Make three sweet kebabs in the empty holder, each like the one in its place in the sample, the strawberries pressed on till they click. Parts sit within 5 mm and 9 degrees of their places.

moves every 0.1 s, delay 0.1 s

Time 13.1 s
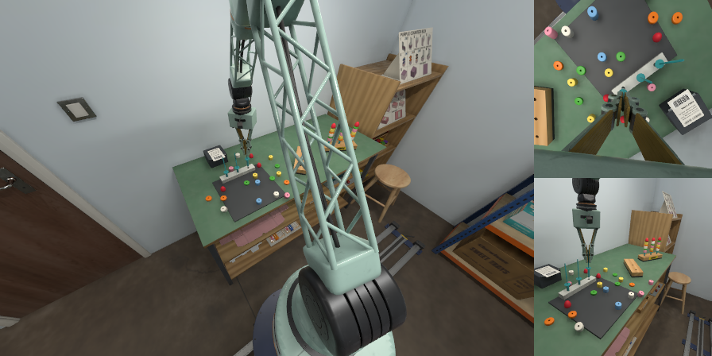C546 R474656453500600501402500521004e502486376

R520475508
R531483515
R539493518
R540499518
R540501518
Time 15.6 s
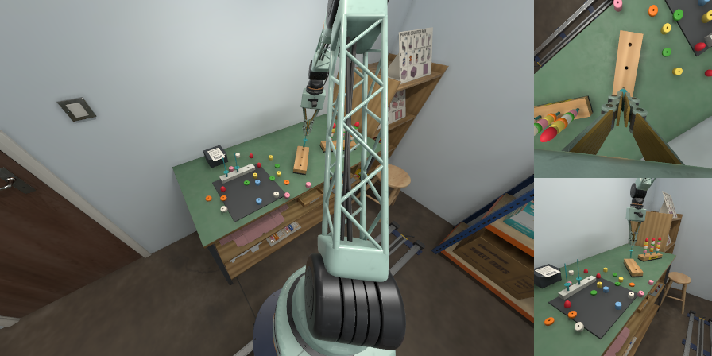C546 R565652495500600500402500521004e555503397

hold
hold
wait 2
R499500500
R498501501
R498503502
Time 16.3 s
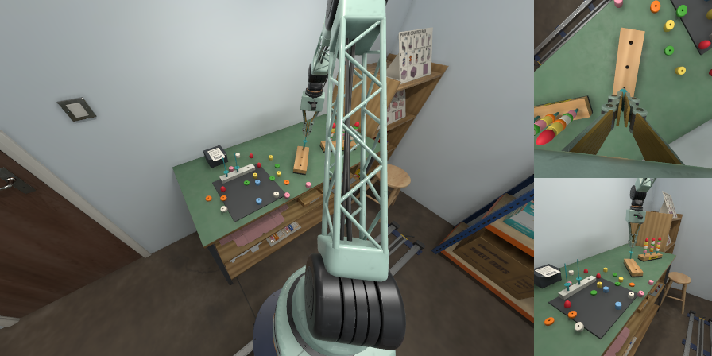C546 R565654495501600501402500521004e555504398

R498503502
R499503501
R499503500
R499504500
R500503500
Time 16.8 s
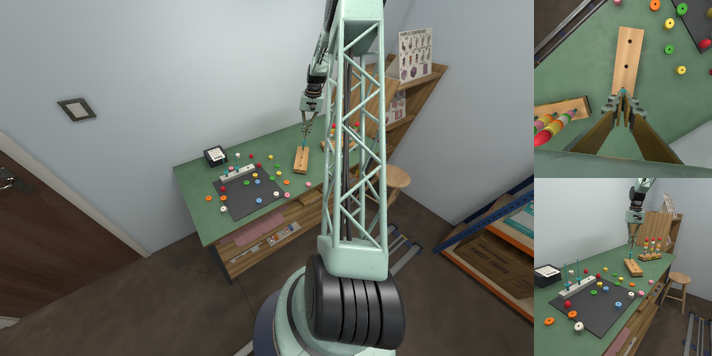C546 R564656496501600501402500521004e555505399

R500503500
R500503500
R500503500
hold
R500502500
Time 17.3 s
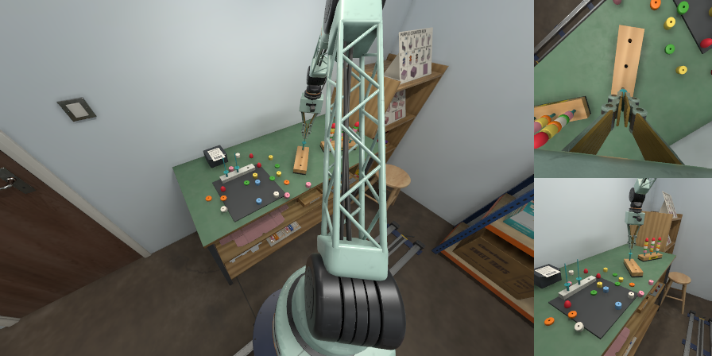C546 R564657496501600500402500521004e555506399

R500502501
R500502501
R500502500
R500504500
R500505500
